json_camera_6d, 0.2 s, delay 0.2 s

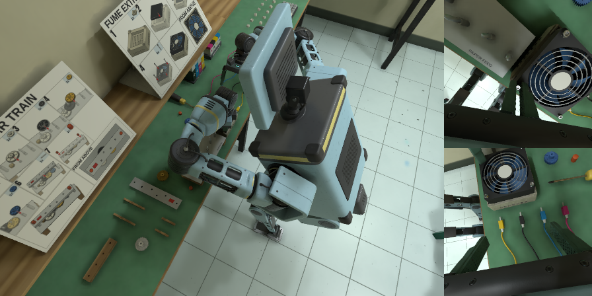R 55 -296 1288, -23 81 54, -90 -39 20, 110. L 16 -95 1209, 0 48 88, 0 -88 48, 8. Base. Camera 1892, 0 -48 -88
{"right": {"position": [0.055, -0.296, 1.288], "rotation": [-0.373, 0.442, -0.816, -0.900, -0.387, 0.201], "gripper": 0.110}, "left": {"position": [0.016, -0.095, 1.209], "rotation": [-1.000, -0.003, 0.001, 0.003, -0.878, 0.479], "gripper": 0.008}, "base": [0.000, 0.000, 0.000]}

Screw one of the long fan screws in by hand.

{"right": {"position": [0.055, -0.296, 1.288], "rotation": [-0.373, 0.443, -0.816, -0.900, -0.386, 0.201], "gripper": 0.110}, "left": {"position": [0.016, -0.095, 1.209], "rotation": [-0.662, -0.659, 0.358, 0.750, -0.581, 0.317], "gripper": 0.006}, "base": [0.000, 0.000, 0.000]}
